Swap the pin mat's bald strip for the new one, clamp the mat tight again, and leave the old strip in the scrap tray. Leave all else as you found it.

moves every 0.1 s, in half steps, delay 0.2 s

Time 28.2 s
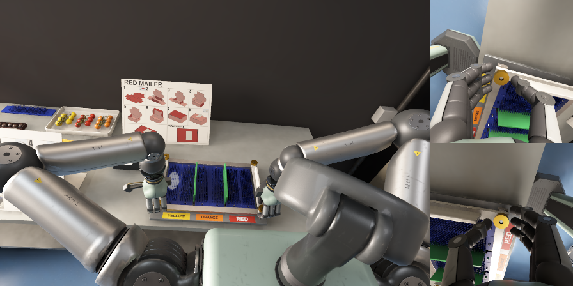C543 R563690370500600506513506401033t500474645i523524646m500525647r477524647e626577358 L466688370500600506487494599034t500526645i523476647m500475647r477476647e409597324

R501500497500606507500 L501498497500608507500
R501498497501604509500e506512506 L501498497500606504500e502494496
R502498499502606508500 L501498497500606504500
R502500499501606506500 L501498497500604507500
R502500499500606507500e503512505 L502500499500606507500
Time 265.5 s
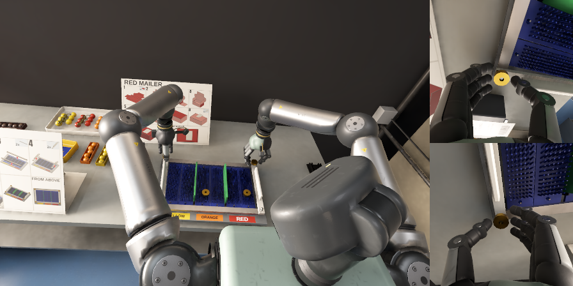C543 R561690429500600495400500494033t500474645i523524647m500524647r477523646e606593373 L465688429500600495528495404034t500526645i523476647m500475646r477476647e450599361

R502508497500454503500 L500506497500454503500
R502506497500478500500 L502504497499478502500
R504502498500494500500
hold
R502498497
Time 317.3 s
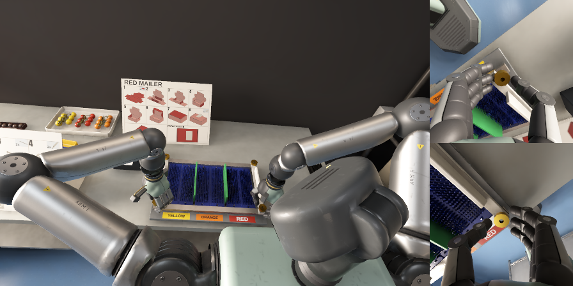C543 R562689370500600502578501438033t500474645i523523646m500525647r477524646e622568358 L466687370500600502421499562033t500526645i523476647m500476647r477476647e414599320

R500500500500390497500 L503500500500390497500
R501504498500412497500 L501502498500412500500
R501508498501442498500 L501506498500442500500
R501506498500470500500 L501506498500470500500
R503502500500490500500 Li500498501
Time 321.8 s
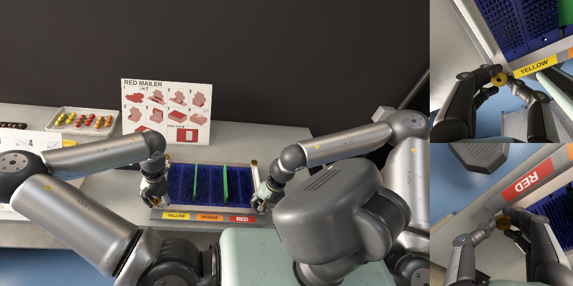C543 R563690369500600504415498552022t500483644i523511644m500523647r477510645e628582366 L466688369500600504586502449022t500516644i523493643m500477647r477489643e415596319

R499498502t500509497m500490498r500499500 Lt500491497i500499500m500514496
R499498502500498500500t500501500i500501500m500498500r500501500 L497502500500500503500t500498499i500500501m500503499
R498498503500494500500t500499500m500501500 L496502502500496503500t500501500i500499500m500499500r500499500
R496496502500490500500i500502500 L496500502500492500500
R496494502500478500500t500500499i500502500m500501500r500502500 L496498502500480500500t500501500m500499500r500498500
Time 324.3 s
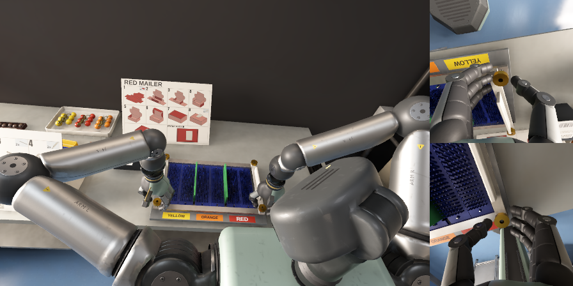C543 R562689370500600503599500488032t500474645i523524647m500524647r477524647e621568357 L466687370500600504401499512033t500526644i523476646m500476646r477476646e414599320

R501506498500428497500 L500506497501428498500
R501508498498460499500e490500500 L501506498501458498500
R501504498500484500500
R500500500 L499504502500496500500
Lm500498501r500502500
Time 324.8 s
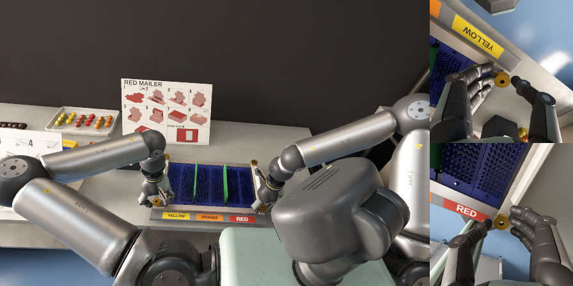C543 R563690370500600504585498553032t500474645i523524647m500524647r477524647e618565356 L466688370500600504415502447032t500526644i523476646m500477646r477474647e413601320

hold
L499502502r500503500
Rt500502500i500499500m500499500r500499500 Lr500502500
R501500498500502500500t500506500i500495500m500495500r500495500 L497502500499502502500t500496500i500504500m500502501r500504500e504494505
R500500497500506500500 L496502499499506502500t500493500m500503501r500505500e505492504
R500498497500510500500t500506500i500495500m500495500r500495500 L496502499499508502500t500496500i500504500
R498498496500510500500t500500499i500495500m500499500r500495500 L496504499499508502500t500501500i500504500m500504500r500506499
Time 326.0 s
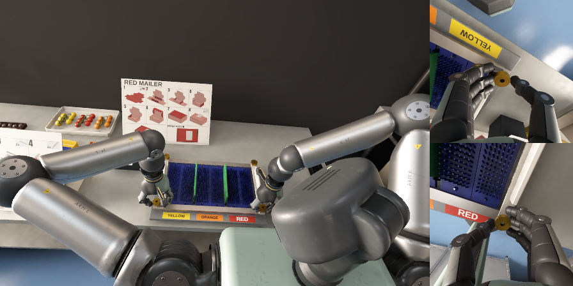C543 R562690370500600504591499541023t500482644i523514645m500523647r477514645e618566356 L466688371501600504409502459028t500525645i523478647m500480646r477480646e413601319

R504498501502600504500t500515494i500502502m500479494 L499504494498602506500t500469485i500523493m500516494r500514494
R506498499501610506500t500516493i500500501r500499500 L499504494500614507500t500466481i500528490m500520492r500517492
R504498498501612506500t500518492i500498499m500478493r500496498e516516509 L501504496501614506500t500471484i500515494m500524491r500512495e505494506
R504498498501614506500r500497499 L502504491498616506500t500473485i500513495m500524492r500507498
R505498496502612507500t500517493i500499500m500479494r500499500e513516510 L502506491498616506500t500474486i500514495m500529489
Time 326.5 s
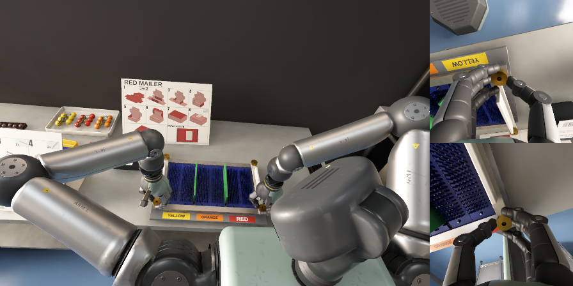C543 R562690371500600504593501463023t500484644i523509643m500524647r477508643e620570359 L465688372501600505407499536020t500515641i523488644m500478646r477493641e413600320

R502498497502610507500t500515494i500501501m500481495r500502501 L500506493500614507500i500515494
R502498497502612507500t500514494i500502501m500484495r500503501 L500506493501614506500t500475487e504496505
R501500496502612507500t500512495i500502501m500486496r500504501 L499506492501614506500t500476488m500527491
R501500496502612507500t500511496i500503501m500487497r500503501e511516509 L498504493501616506500t500478489i500514494m500529489r500499501e503494502
R501498496501610506500t500510496m500485496r500503501 L496504492501614506500t500479490r500498501
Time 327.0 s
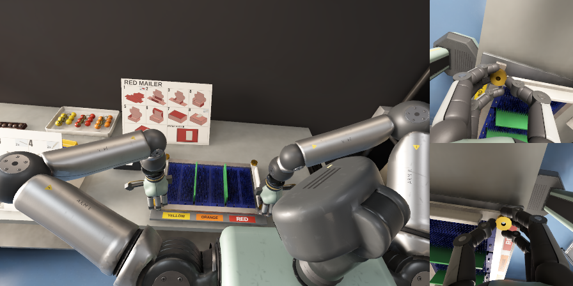C543 R563690371500600504523504403023t500483644i523508643m500523647r477506643e624574361 L467688372500600504476496597019t500514641i523487645m500477647r477500639e414598320

R499498494501612506500e507514508 L495502494501616506500t500480490i500513494m500528489
R499500494502610507500t500510496 L495504496501614506500t500481491i500512495m500527490r500498501
R499500494502612507500t500511496 L494504498501614506500t500481491r500498501e505492504
R500500497501612506500t500513495r500499500 L493502500501612506500t500481492i500510496m500526490
R498500496501612506500i500499500m500485496e502512507 L493502500501616506500t500482492
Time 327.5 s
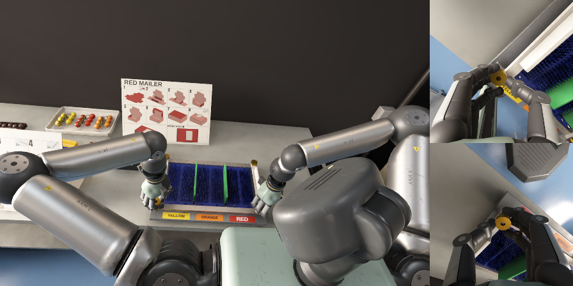C543 R563690370500600505419503441023t500482645i523510644m500523647r477510644e627578364 L467689370501600505581497559020t500515642i523488645m500477647r477499640e414598320

R498500496501610506500 L494504501501614506500
R497500498501608506500 L495504504502610504500e503494500
R498500499502574504500 L496504505500576503500
R498500499502530501500t500511496i500501500m500486495r500501500 L499502504502532501500
Rt500510497m500486496
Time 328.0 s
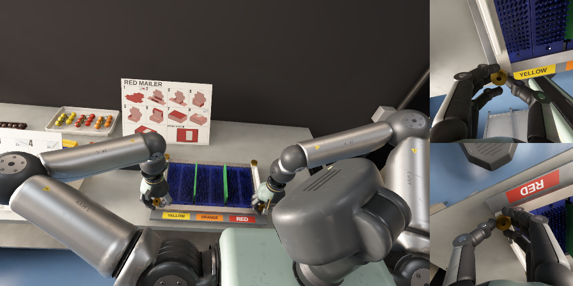C543 R563690369500600505409498541023t500482645i523510644m500523647r477509644e628582366 L466689369500600504592502460020t500515642i523489644m500478647r477497641e414596319

Ri500502501r500501501 Lt500482493i500508497m500525491r500499501
L501500498500500500500
Ri500501500
L502500501
hold
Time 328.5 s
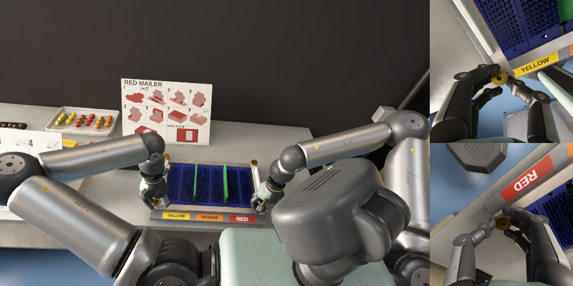C543 R563690369501600505415498553023t500482645i523511645m500523647r477511645e628583366 L466688369500600505586502449020t500516643i523489645m500478647r477497642e414596318

L501498498500500500500
hold
hold
hold
hold
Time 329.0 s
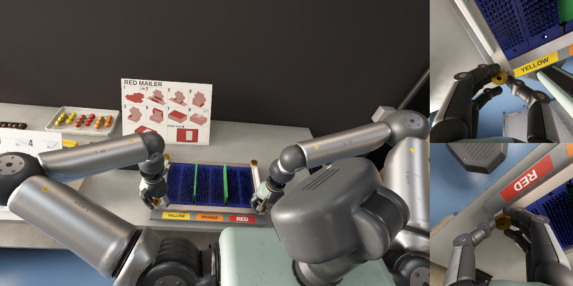C543 R563690369501600505415498553023t500482645i523511644m500523647r477511645e628583366 L466688369501600504586501449020t500516643i523489645m500478647r477496642e414596318

R500498500500496500500t500506498m500492498 L502502501502500501500t500490496i500505498m500514495
R499498502500494500500t500501500m500499500 L501504506t500499500i500501500m500501500
R497496500500490500500t500499500m500501500r500501500 L501502506502494501500t500501500i500499500m500499500
R496494502500484500500i500501500 L500500507502486501500r500499500
R498494503500464500500t500500499i500502500m500501499r500502500 L499498504501466498500t500501500i500499500m500500499r500498500
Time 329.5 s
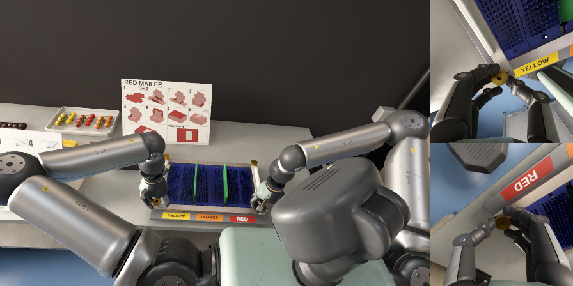C543 R563690369501600505414498552024t500482645i523511644m500523648r477511645e628582366 L466688369500600504586502449021t500516643i523489645m500478647r477496642e414596318

R499492502500442497500t500500499i500503500m500502500r500502500 L498496503501442498500i500499500m500499500r500497500
R500494500501418496500t500498499i500505500m500505500r500505500e493484492 L499496502501416498500t500503500i500495500m500496500r500495501e502498501
R500496500501398496500t500496499i500509501r500510501 L500496500501398496500t500505500i500491501m500496500r500487503
R500498497499390494500t500496499i500509502m500502499r500510501e493484492 L501498498501390496500t500506500i500491501m500498499r500485503
R501498496499390494500t500497499m500499499r500508501 L502500497501390496500t500506500i500493501m500501499r500487503
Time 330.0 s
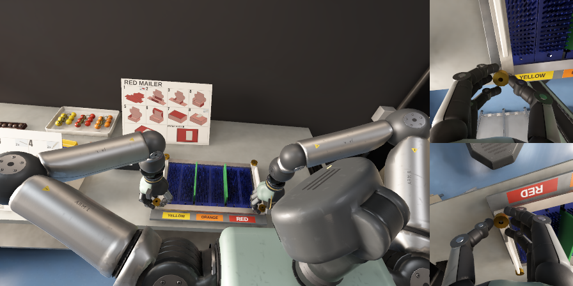C543 R562689370500600505401500510031t500476646i523514644m500525647r477513645e628580365 L466688370500600505600501490029t500521644i523486645m500475647r477494642e414596319

R504500498500388493500t500499500i500504501m500497499 L502498497501390496500t500503501m500503500r500491502e504500505
R504500498500390493500m500497500 L504498498501390496500t500500501i500497501
R504498498498390493500t500501500e489484491 L504498498501390496500r500497501
R504498498498390493500 L502498497501390496500m500501500
R501498498499388494500 L503498500501388496500e504496505
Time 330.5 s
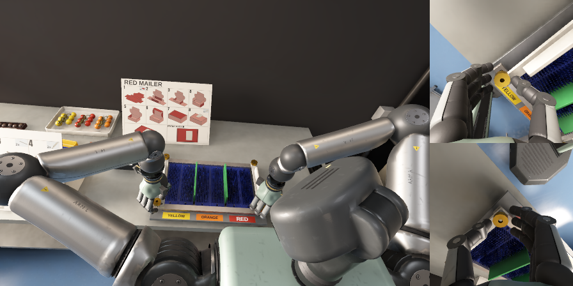C543 R562689370500600505434504425035t500473645i523523646m500526647r477523646e626576363 L466688370500600505566496575035t500527644i523477646m500474647r477478646e414598319

R501500498499390494500 L503498500501388496500
R503498500499388494500e490484490 L503498500501388496500
R503498500499388494500 L503498500499388494500
R501498498499388494500e487484490 L501498498499388494500e504500505
R501500498499390494500 L500498500501390496500
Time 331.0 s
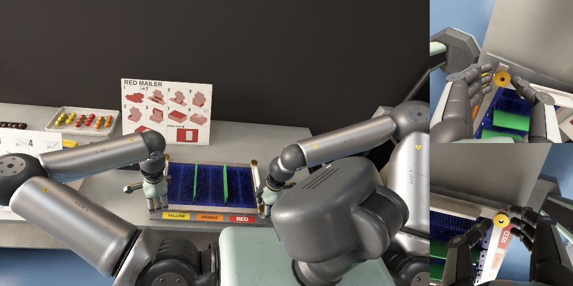C543 R562689370500600505532504406033t500474645i523524646m500524647r477524646e624572360 L466688370500600505467495594033t500526645i523476647m500475647r477476646e414598319

R503500500499390494500 L502498501501390496500
R503500500499390494500e487486490 L506498509504388495500e502500507
R505500504499390494500 L507498518505388496500m500502500e505494506
R501504506499394494500 L505500526505390496500m500503500e504496505
R500508507498422496500 L500502536507414498500e504504508
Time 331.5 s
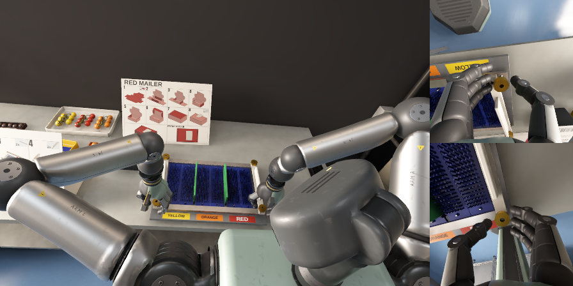C543 R562689369500600505598501482033t500474645i523524646m500524647r477524646e621568358 L465688367500600503402500519035t500526645i523476647m500474647r477476646e413599318

R498510509500450497500 L493506542507442500500e501506508
R501508506500476500500 L497512510500474500500m500498500e499504504
L500502497
L497502498m500494502
Lm500494502
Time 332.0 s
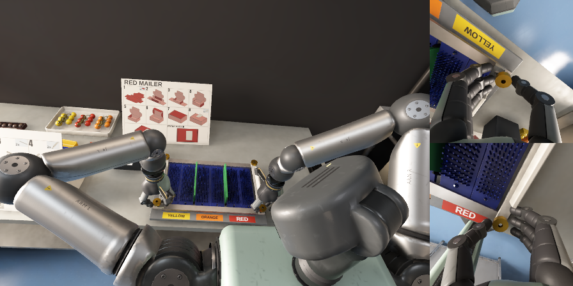C543 R563691371500600505585498553033t500474645i523523646m500524647r477524646e618566357 L467689371501600504415503448028t500526645i523476647m500481645r477476646e414600320

R500500500 Lm500494502
hold
Lm500493503r500502500
R501500498
Lr500503500
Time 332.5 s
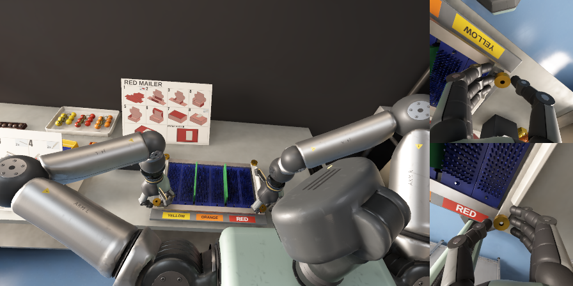C543 R562690370500600505584498554033t500474645i523524646m500524647r477524646e618566357 L466689370500600505415503447030t500526645i523476647m500478645r477474647e413600319

R500500500 Lm500492503
hold
Lm500491503r500504499
R500500497500502500500t500503500i500497500m500496500r500498500 Lt500496500i500504500m500500502r500505500
R500500497500506500500t500504500i500496500m500495500r500496500 L497504500499504502500t500495500i500505500m500503501r500507500
R500498497500508500500t500504500m500495500 L496504499499508502500t500495500i500505500m500503501
R498498499500510500500t500504500i500496500m500500499r500496500 L494504498500508503500t500500499i500505500m500504501r500507499
R497500498500512500500t500504500i500496500m500500499r500496500 L492506497500512503500t500500499i500504500m500505500r500508499
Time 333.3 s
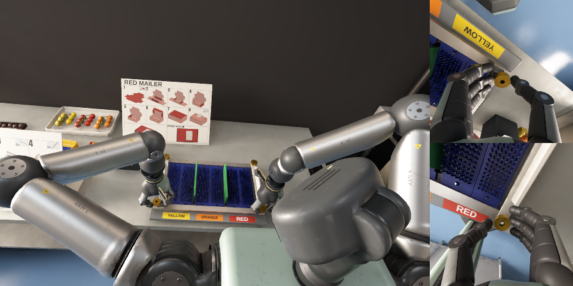C543 R562691370500600505585498552030t500476645i523522646m500523647r477522646e618567357 L466688370501600505414503448028t500524645i523478647m500479646r477475648e413600319

R497500498502518501500t500499500i500496500r500496500 L492506497499518502500i500501500r500504499
R497498498500532503500t500506498i500498499m500493498r500498499 L494506495498532503500t500491498i500505498m500504499r500505498
R498498499500554503500t500520491i500492497m500486496r500492497 L495506496499554504500t500477491i500514495m500511496r500511496
R500498500501578506500t500533483i500485494m500478493r500485494e507510508 L496506495501580506500t500466483i500524491m500518493r500518493e506494502
R501498498501596506500t500532481i500484494m500477492r500485494 L498506493500600507500t500465480i500528489m500521491r500517493
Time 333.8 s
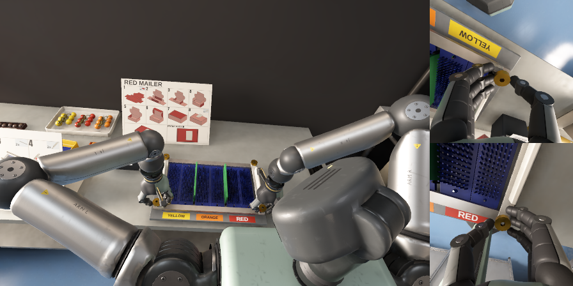C543 R562691370500600505592498540028t500478645i523517646m500524647r477517646e618567357 L466688371501600505409503460026t500524645i523478648m500480647r477481647e413601319

R503498500501608506500t500531482i500488495m500473490r500488495 L499506494501612508500t500468482i500533487m500523491r500511495
R506498499501612506500t500527485i500495498m500471490r500494498e513516510 L504506495500614507500t500472484i500511496r500505498e506494509
R508498496501612508500t500521489i500500501m500474492r500500501 L506508489498616509500t500477488i500495504m500527492r500500501
R508498493502610507500t500517492i500504503m500476494r500504503 L505508486498616509500t500479489i500496504m500526493r500498502
R506498492502610507500t500514493i500505503m500478494r500506503e513516510 L504510488498614509500t500483492m500525494r500496503e507492510
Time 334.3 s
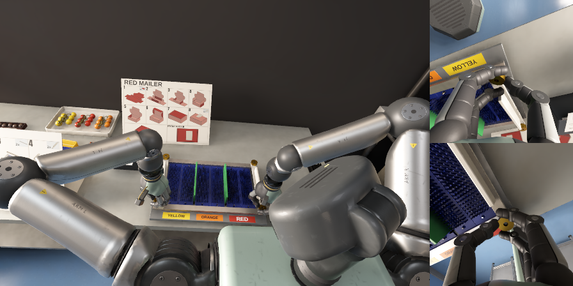C543 R561691371501600505586502448021t500488642i523500639m500527647r477500639e620571360 L465688372501600506413498549021t500511641i523503637m500473647r477500639e413599319

R504500491501612508500t500512495i500506503m500481495r500506503e512514507 L503510490500616507500t500486494i500499500m500524494r500496502e507490508
R504500491501612508500t500509496i500506502m500483496r500506502e514516508 L503508487500616507500t500489495m500524493r500495501e504494505
R502500491502610507500t500507497i500506502m500485497r500505502e510518510 L503506487500614507500t500492497i500498500m500522494r500495501e504496505
R500500493502610507500t500508497m500486497r500504502e510518510 L500506487500616507500t500493498i500497502m500520495r500496502e502498504
R499500494502610507500m500486497r500503501 L499506489500614507500r500497502e500498503
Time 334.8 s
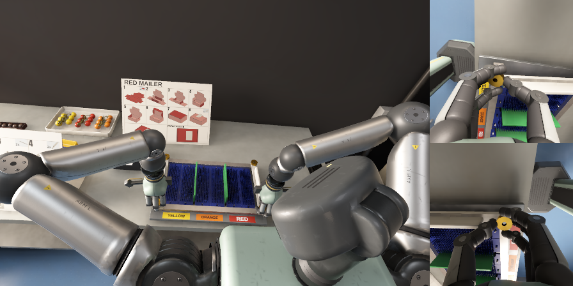C543 R563691371500600505507505400022t500485644i523505643m500525647r477506643e625575362 L466688372501600506491494599021t500510641i523499641m500472648r477496642e414598319

R499500494501612508500t500512495i500501500m500486496r500501500 L497506490500614507500i500497501m500517496e500500503
R498500496501612508500 L496506492500616507500t500491496m500515496r500499500e502498501
R498502496502610507500i500499500r500499500 L495506494500614507500t500493497m500513497r500498500e500498500
R498500496502612507500t500513495m500486496r500499500 L493504492500614507500t500494498i500497501m500511498r500497501e502500501
R498500496501612508500t500514494i500498499m500484495r500498499 L493504492500614507500t500493497i500493503m500512497e501496498
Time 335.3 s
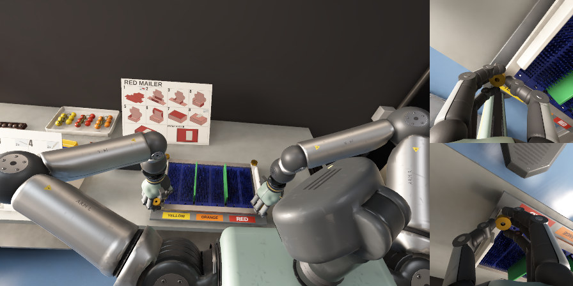C543 R563691370500600505411502454023t500482644i523510644m500523647r477510644e627579364 L467689371500600506588497547022t500514643i523497641m500474648r477491644e414597319

R497502498501612508500 L494506495500614507500t500490496i500495503m500513497r500501500e500500500
R497500498501586506500t500514495i500499500 L495506496499588504500t500488495i500498501
R496500499500542503500 L494506498500546503500t500487495m500513496
Rt500515494i500499500m500482494r500499500
Rt500514495m500483495 Lt500486495i500502499m500515496r500502499
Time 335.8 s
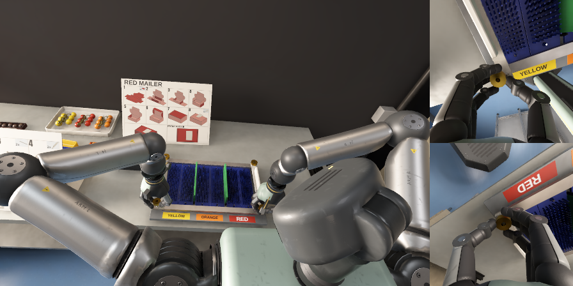C543 R563691369500600506413497549022t500483644i523508643m500523648r477509644e629583366 L467689369501600506588502453022t500515643i523492644m500475648r477490644e414597318

Rt500513495r500500501
L500500500500500500500
Li500501500
Lt500486494m500516495
hold
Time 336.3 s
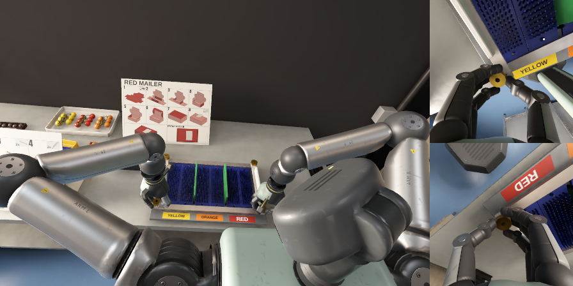C543 R563691369500600506415497553022t500483644i523508644m500523648r477509644e629583366 L467688369501600506586502449022t500514643i523493643m500475648r477492643e414597318

L501500498500500500500
hold
Li500501500m500518495r500501500
R497500500502500501500
L501498498500500500500
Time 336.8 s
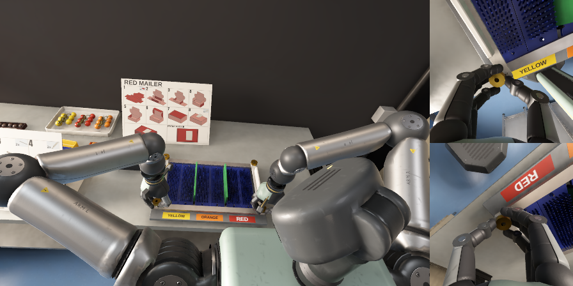C543 R563691369500600506415497553022t500483644i523508644m500523648r477509644e629583366 L467689369501600506586502449022t500513642i523494643m500474649r477492643e414597318

hold
hold
Lm500520495r500501500
Rt500510496i500501500m500486496 L500500500t500489496m500516496
R497500500500496500500t500504499i500501500m500495499 L497502500502502501500t500496499m500506499
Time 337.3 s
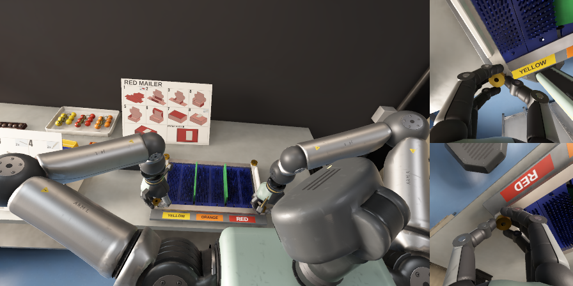C543 R563691369500600506415497553022t500483644i523508644m500523648r477509645e629583366 L467688369502600506586501450022t500513642i523495643m500473649r477493643e414597318

R496498502500494500500t500499500m500501500 L493504502502500504500t500501500m500500499r500499500
R496496502500492500500r500501500 L492502504500496503500i500499500m500499500r500498500
R496496502500486500500i500501500m500501500r500502500 L493502502500488500500i500498500
R496494502501466498500t500500499i500502500m500501500 L494500501500468500500t500499499m500498500r500498500
R496492502501444496500t500499499i500503500m500503500r500504500 L494496501501444498500t500500499i500496500m500496500r500497500
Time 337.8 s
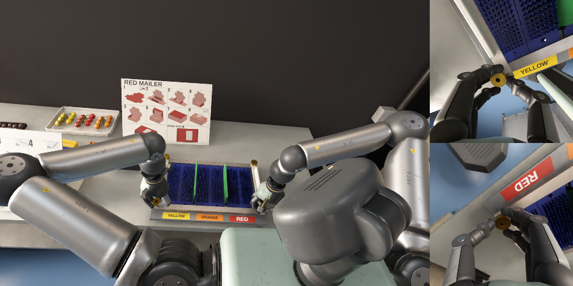C543 R563690369500600506413497549026t500480645i523508644m500524648r477509645e628583366 L466688370500600506587503451026t500517643i523494643m500473649r477493643e414597318

R497494500499418494500t500495499i500509501m500505499r500509501e493484492 L497496500501418496500t500504500i500489502m500495499r500490502e500500500
R498496499499398494500t500495499i500512502m500503499r500511501 L498498499501400496500t500506501i500484503m500498499r500487503
R500496500500390493500t500496500i500511502m500500499r500510502 L500498497501392496500t500507501m500502499r500488503
R503498500500390493500t500497500m500498500r500507501e492484494 L502498497499390494500t500506501m500504499e500500503
R502500497500390493500t500500501i500504501m500497500 L504500498499390494500t500503501i500496501m500505499r500496501
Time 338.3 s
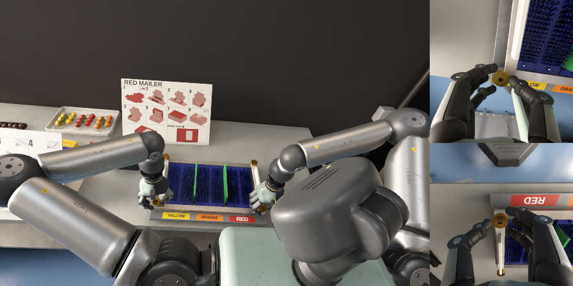C543 R562689370500600506402501481036t500474644i523518645m500528647r477519645e628580365 L466688370500600506598499519037t500523644i523482645m500469648r477482645e414598318

R504500495499388492500e490486493 L504498498501388496500t500500501m500505499r500497500
R504500498499388492500i500502501 L504498498501388496500t500499500r500498500e500502503
R503498500500390493500t500501500 L504498498502390494500
R502498497498390493500e493486492 L503498500502390494500i500499500e500500503
R501498498499388492500 L503498500499388494500
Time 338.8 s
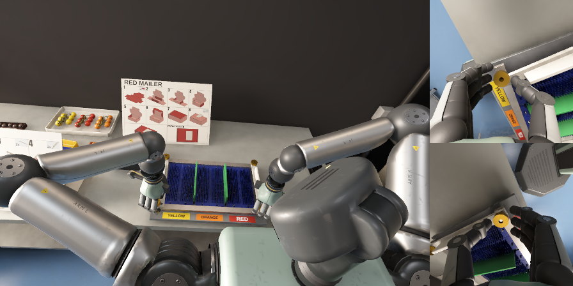C543 R562689370500600506468506405034t500473645i523524646m500525647r477524646e625576363 L466688370500600506532494595034t500526645i523477646m500475647r477476646e413598318

R503498500500392493500 L503498500499392494500
R503500500499390494500e492486491 L501500498501390496500e500500503
R503500500499390492500 L501498498501390496500
R502498497499390492500 L503496500502390494500
R501498498500390493500e492486491 L502498501502388494500e500502500
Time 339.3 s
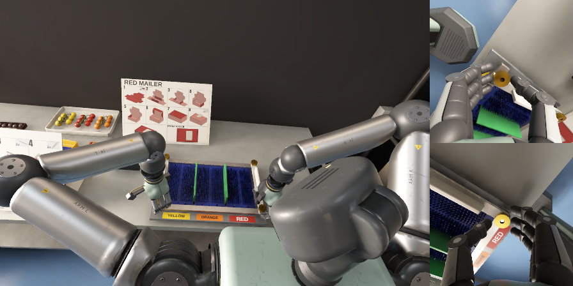C543 R562689370500600506567505426034t500474645i523524647m500525647r477524646e624572360 L466688370500600506433495574033t500526645i523476646m500475647r477476646e413599319

R503498500500390493500 L501498506502390494500m500505499
R502500501498388493500e489486491 L500500503499388494500m500507499
R502502501498394493500 L500502500499392494500m500506499
R501504498499418494500 L500504497501418496500e500500500
R502508497501448496500 L499506504504446498500m500507498
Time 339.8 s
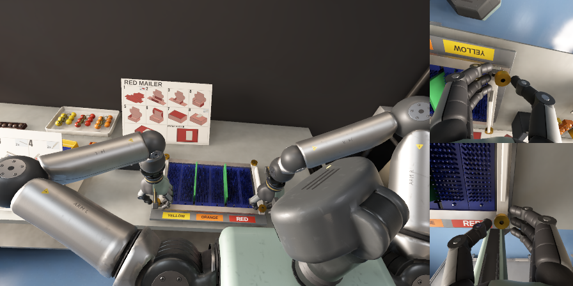C543 R562689370500600506598499521034t500474645i523524647m500525647r477524646e621568358 L466688370500600505402501479036t500526645i523477646m500473647r477476646e413600319

R500506500501476498500 L497506508503474500500i500494502
L496504509502490501500i500492502m500509498
Li500496501m500510498
Li500499500r500499501
Li500501500m500511498
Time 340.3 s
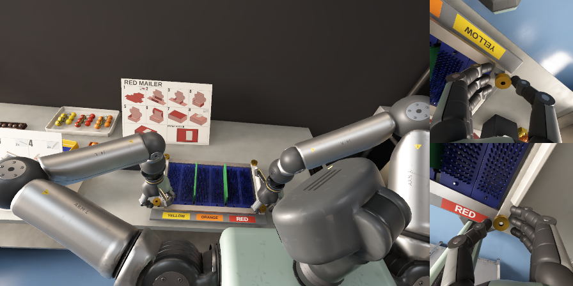C543 R563691370500600506585496553034t500474645i523524647m500525647r477524646e619567357 L467689370501600506415504447037t500526645i523476647m500472647r477477646e413601319

Lm500512497
Lr500498501
R498498499 Lm500513497
Lm500514497
Lt500499500m500515496
Lr500497502
Lm500516496
